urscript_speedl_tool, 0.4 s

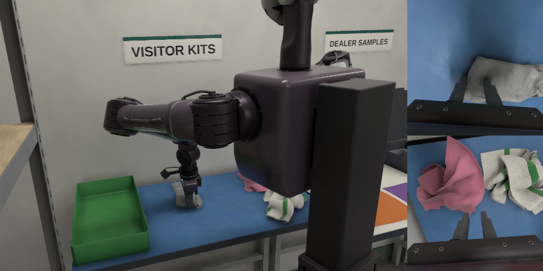R 210 498 1210, 0 100 0, 29 0 -96, 22. L -71 611 1097, -3 99 15, -21 -16 97, 33. Base. Camera 628, -1 30 95, 100 3 0

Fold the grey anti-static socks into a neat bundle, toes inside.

speedl(in_tool([0.000, 0.000, 0.000, 0.00, 0.00, 0.00]), a=5) # right
rq_move(203) # right
speedl(in_tool([0.000, 0.014, 0.001, -0.01, 0.00, 0.00]), a=5) # left
rq_move(211) # left
set_base([0.000, 0.000, 0.000])
